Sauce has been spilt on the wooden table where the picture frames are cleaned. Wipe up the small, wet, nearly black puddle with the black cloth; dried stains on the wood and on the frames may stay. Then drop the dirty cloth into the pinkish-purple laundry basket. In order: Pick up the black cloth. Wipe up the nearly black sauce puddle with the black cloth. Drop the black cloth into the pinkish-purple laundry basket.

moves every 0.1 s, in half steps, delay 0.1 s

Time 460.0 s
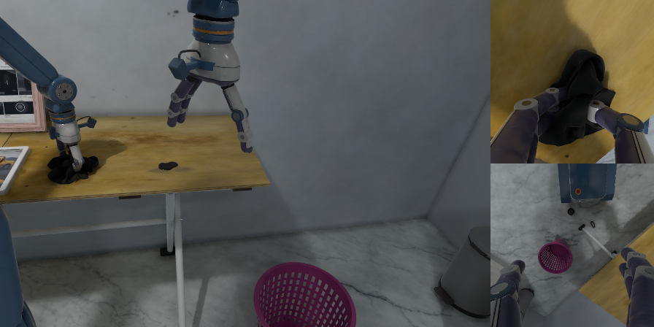C533 R490564371500600501415499552126t500425646i512574647m488574647e446491300 L390640446499600500572500431004t500515642i512494645m488494643e358520399

hold
hold
hold
hold
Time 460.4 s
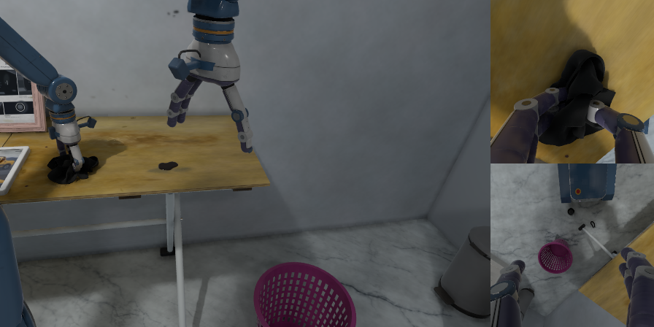C533 R490564371500600501415499552126t500425646i512574647m488574647e446491300 L390640446499600500572500431004t500515642i512494645m488494643e358520399

hold
hold
hold
hold
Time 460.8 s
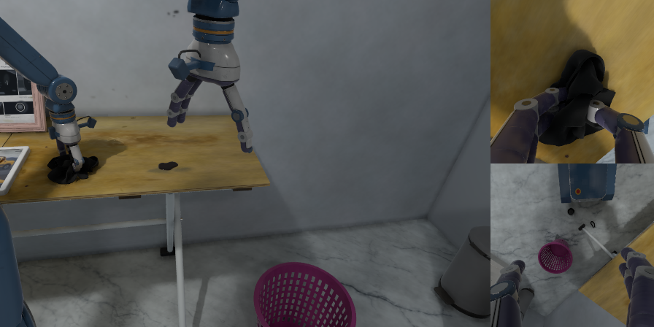C533 R490564371500600501415499552126t500425646i512574647m488574647e446491300 L390640446499600500572500431004t500515642i512494645m488494643e358520399

hold
L495490496
L497478498
L498466499i500526487m500516492
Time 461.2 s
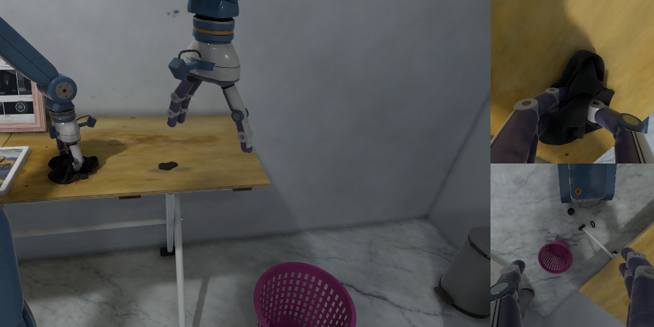C533 R490564371500600501415499552126t500425646i512574647m488574647e446491300 L390639446499600499572500431004t500515642i512494645m488494643e358520398

L498460499501500498500
L500458503
L500460503t500473485m500516491
L505464504503500500500i500526485
